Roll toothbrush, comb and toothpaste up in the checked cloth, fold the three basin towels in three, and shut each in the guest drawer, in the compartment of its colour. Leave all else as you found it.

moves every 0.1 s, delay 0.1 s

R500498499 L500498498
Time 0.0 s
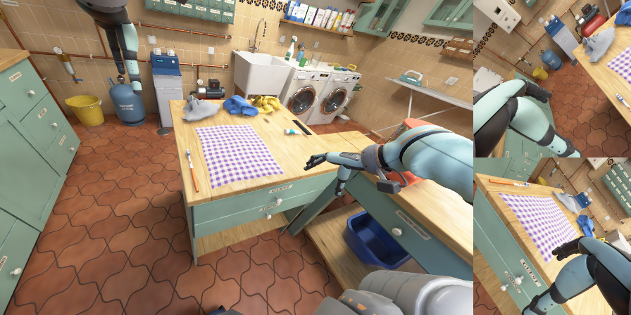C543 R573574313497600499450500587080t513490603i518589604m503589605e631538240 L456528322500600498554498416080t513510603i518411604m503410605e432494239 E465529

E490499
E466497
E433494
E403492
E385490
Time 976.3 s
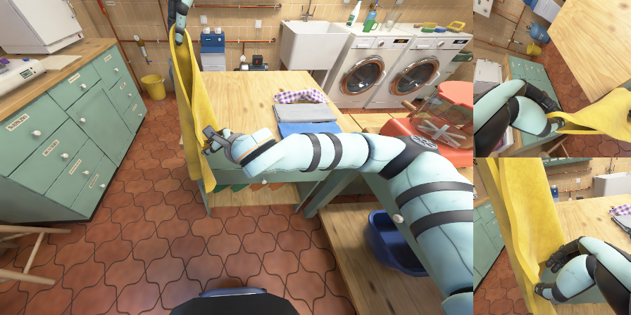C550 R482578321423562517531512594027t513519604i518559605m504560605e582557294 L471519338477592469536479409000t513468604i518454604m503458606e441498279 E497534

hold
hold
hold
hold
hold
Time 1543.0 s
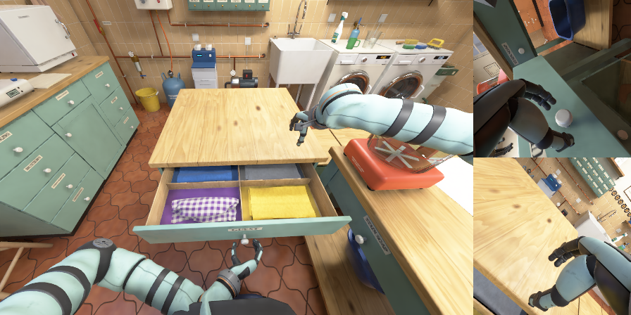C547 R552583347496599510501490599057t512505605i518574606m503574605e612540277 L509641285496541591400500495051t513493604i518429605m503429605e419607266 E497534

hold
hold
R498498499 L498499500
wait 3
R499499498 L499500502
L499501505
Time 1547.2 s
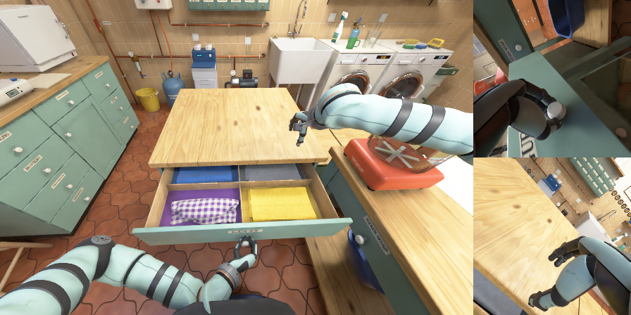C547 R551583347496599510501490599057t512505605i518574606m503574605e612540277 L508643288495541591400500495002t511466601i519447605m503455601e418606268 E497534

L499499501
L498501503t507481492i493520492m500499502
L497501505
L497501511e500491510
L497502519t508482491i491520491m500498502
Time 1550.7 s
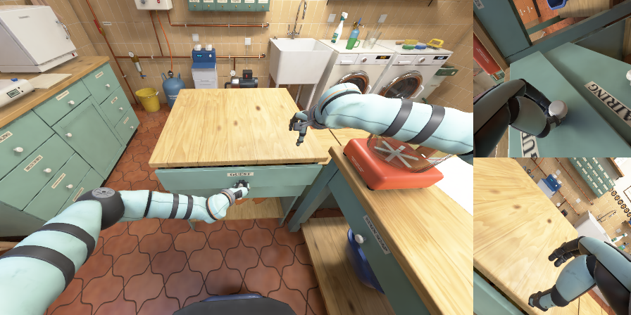C547 R551583347496599510501490599057t512505605i518574606m503574605e612540278 L506642346497541591400500496000t511463601i514451604m504458600e425584288 E497534

L497503507
hold
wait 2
L497503503t504481490i503519491m500501500
L497502504
L497502505
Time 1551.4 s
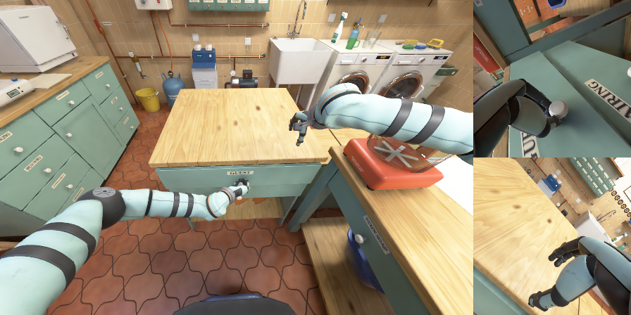C547 R551583347496599510501490599057t512505605i518574606m503574605e612540278 L506642348497541591400500496000t511463601i514451604m504459600e426584288 E497534

L497501506
L497501506
L498501506
L498501505
L497501504t503481491
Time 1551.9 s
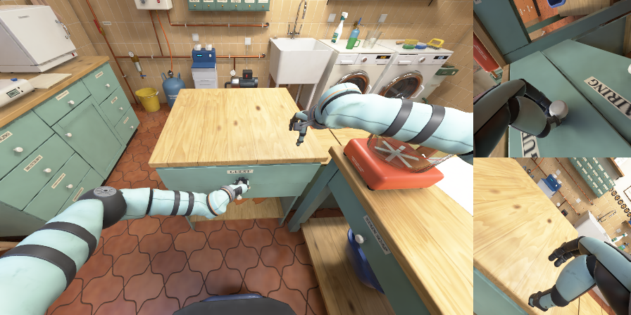C547 R551583347496599510501490599057t512505605i518574606m503574605e612540278 L506642349496541591400500496000t511463601i514451604m504459600e426583288 E497534

L498500505
L498500505
L498500505
hold
L498500504
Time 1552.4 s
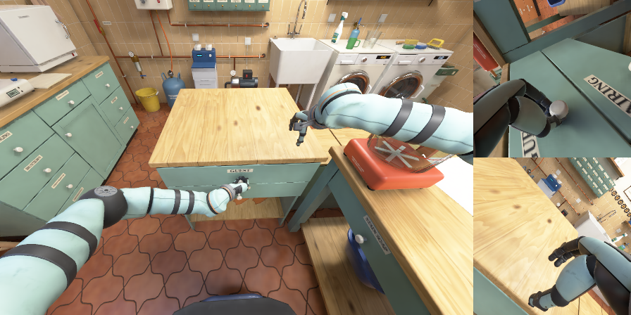C547 R551583347496599510501490599057t512505605i518574606m503574605e612540278 L506642350496541591400500496000t511463602i514451604m504459600e427583288 E497534

Lt501481490
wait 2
L498500503
L498500504
L497500504
L497501505
Lt500482491
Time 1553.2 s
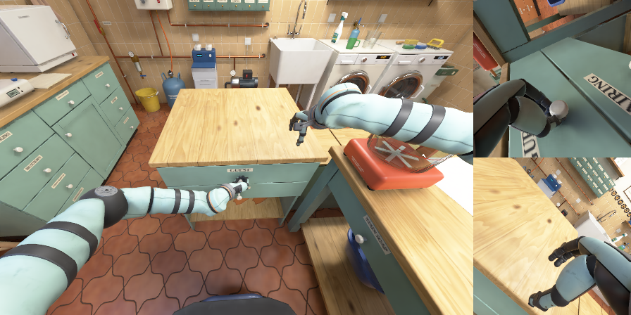C547 R551583347496599510501490599057t512505605i518574606m503574605e612540278 L506642351496541591400500496000t511463601i514451604m504459600e427583288 E497534

hold
hold
L497500504t500491496i502511496
L497500502t501500500i500501500m500501500
Lt500501500i500499500m500499500
L497500501
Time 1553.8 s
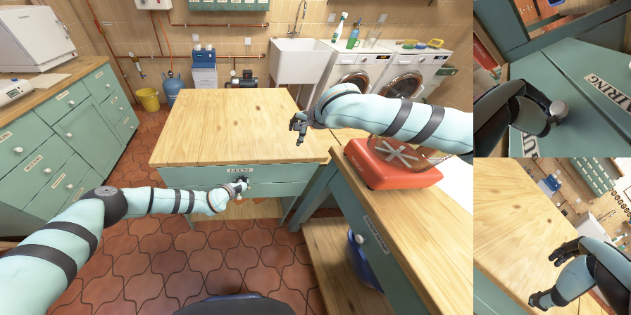C547 R551583347496599510501490599057t512505605i518574606m503574605e612540278 L506642351496541591400500496000t511463601i515451604m504459600e427583288 E497534

L497500500t500501500m500498500
L498499499m500499500
L499499499t500509501i499494500m500493502
L499499498t501509501i501495500
Lt501518502i502488500m500487503
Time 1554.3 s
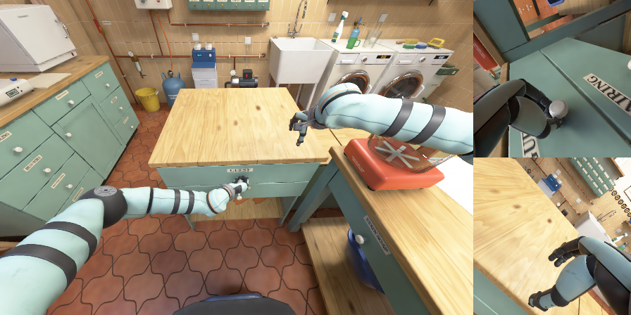C547 R551583347496599510501490599057t512505605i518574606m503574605e612539277 L506642350496541591400500495001t511466602i514448604m504456600e426583287 E497534

Lt501518502i502486501m500484504
L499498499t501519502i501483501m500477504
Lt501514501i502488501m500470502
Li502495500m500471501
Lm500476500
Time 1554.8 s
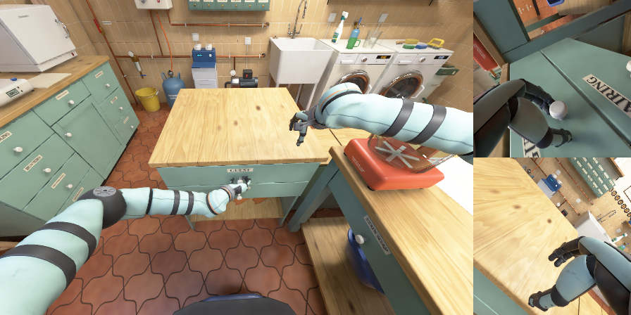C547 R551583347496599510501490599057t512505605i518574606m503574605e612539277 L506642350496541591400500495045t512489605i516428606m504436604e426583287 E497534

Lt500502500i501500500m499485499
Lm499492500
Lm499498501
Lm498503502
Lm498506502
Lm498508502
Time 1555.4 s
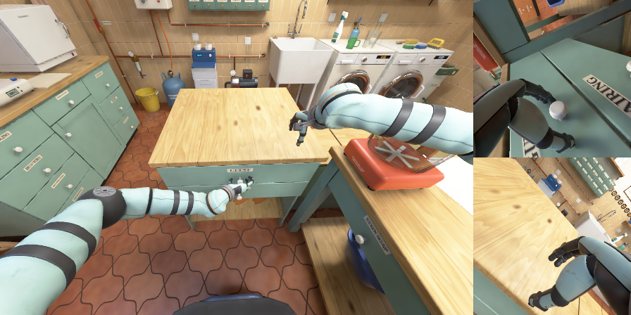C547 R551583347496599510501490599057t512505605i518574606m503574605e612539277 L506642350496541591400500496061t513494605i518427606m504414604e426583287 E497534

Lm498510501
Lm498512501
Lm499514500
L498498501m499514500
L498495494m499512500
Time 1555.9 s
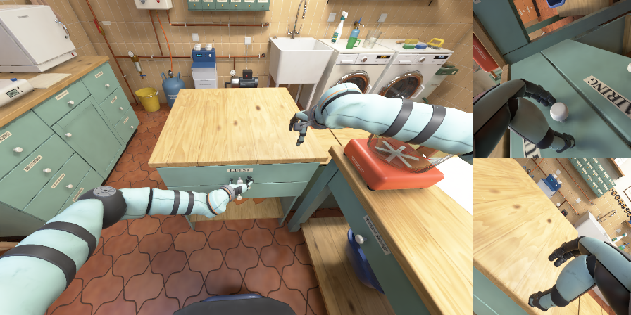C547 R551583347496599510501490599057t512505605i518574606m503574605e612539277 L506642349497541591400500496057t513494605i518427606m504421605e426583288 E497534

L499492485m499509500
L501491480m500501500e495496500
L501490479m501496500
L501490479
L501491480
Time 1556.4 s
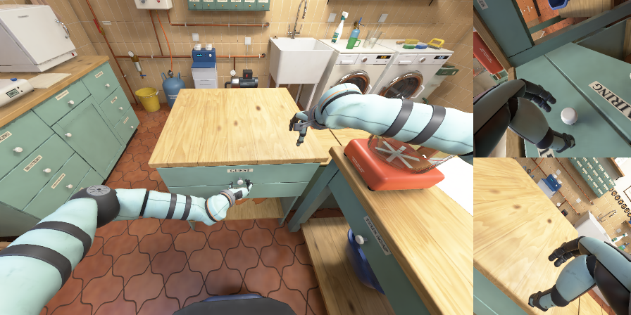C547 R551583347496599510501490599057t512505605i518574606m503574605e612539277 L506639342496541591400500495052t513494605i518427606m503431605e423582287 E497534

L500492481m500498500
L500493482
L500495489
hold
hold
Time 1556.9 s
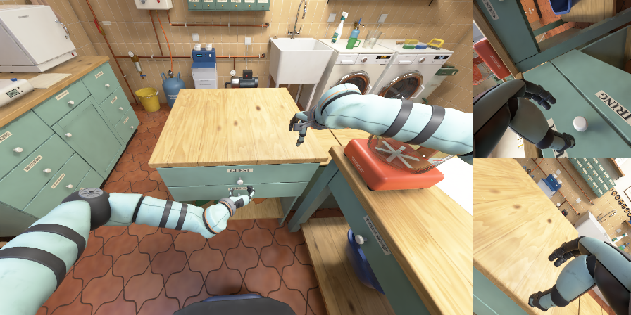C547 R551583347496599510501490599057t512505605i518574606m503574605e612540277 L507635333496541591400500495054t513494605i518427606m503427605e420583286 E497534

L495491493495495498500e497494502
L491483487490491496500
L490480484489489495500
L490480484489489495500
L490481485489489495500
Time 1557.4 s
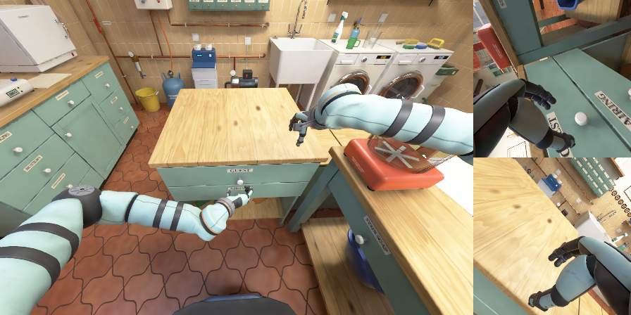C547 R551583347496599510501490599057t512505605i518574606m503574605e612540277 L503630329488552584401503484054t513494605i518427606m503427605e416580286 E497534

L489481486489489496500
L490482485489489496500e494495500
L490483485488489495500
L490482485488489495500
L489482485489488495500
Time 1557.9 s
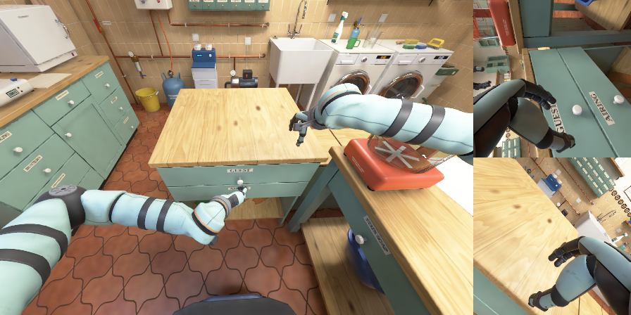C547 R551583347496599510501490599057t512505605i518574606m503574605e612540277 L496622321478571567407506463054t513494605i518427606m503427605e412578285 E497534

L487483490491488494500
L485483496494488492500
L484483498495487491500
L484482498495487491500
L484482498495487491500
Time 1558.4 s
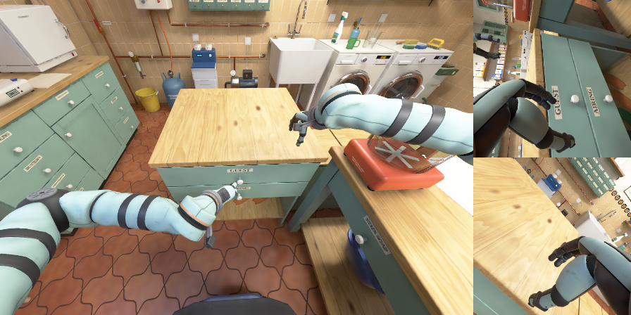C547 R551583347496599510501490599057t512505605i518574606m503574605e612540277 L488613316475584549419510442054t513494605i518427606m503427605e406578282 E497534

L484483498494487491500t500501500e488493495
L483483498494487491500e487491495
L482482498495487491500e486492495
L482483498495487491500e486491494
L481483499494487491500i500499500m500499500e485490493
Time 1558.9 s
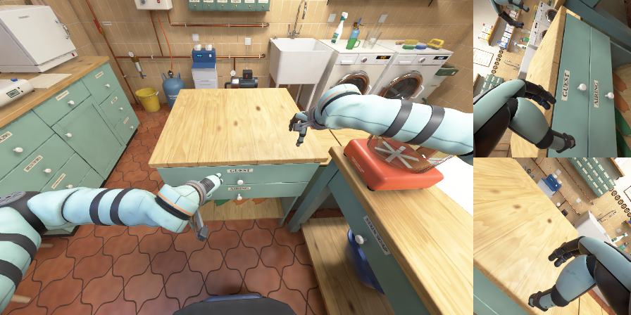C547 R551583347496599510501490599057t512505605i518574606m503574605e612540277 L478605315481592533439515422054t513494605i518427606m503427605e399574279 E497534

L482482499494488491500
L484482499495488491500
L485481498495487491500
L485483498495488492500
L491489498497493495500
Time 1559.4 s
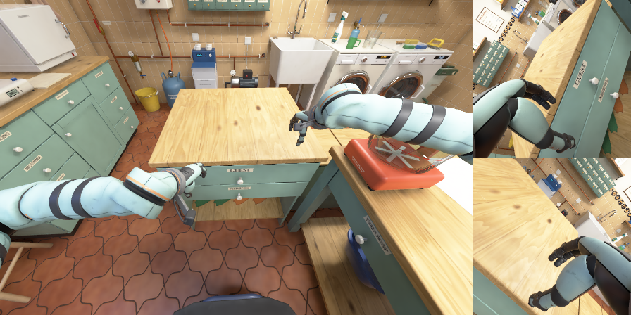C547 R551583347496599510501490599057t512505605i518574606m503574605e612539277 L468596314492598519462515408055t513494605i518426606m503426605e391567276 E497534

L497496498
hold
hold
hold
hold
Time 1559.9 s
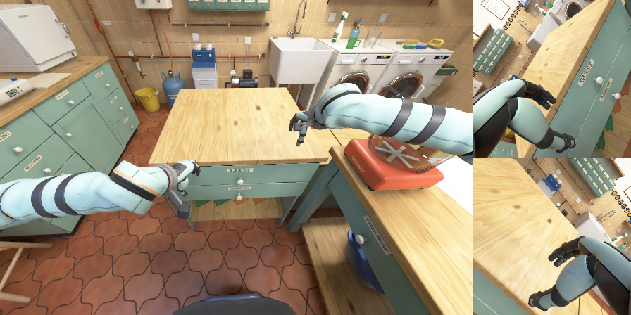C547 R551583347496599510501490599057t512505605i518574606m503574605e612539277 L466594314495599516469514406055t513494605i518426606m503426605e389565274 E497534

hold
hold
hold
hold
hold
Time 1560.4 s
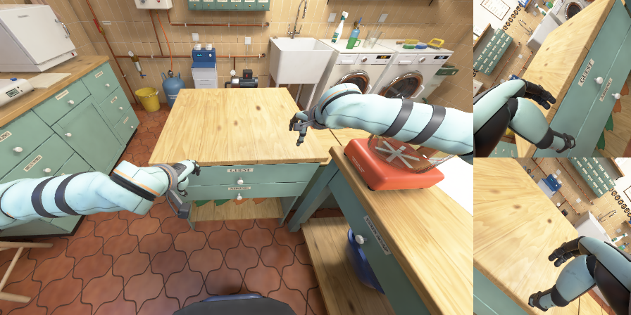C547 R551583347496599510501490599057t512505605i518574606m503574605e612539277 L466594314495599516469514406055t513494605i518426606m503426605e389565274 E497534

done
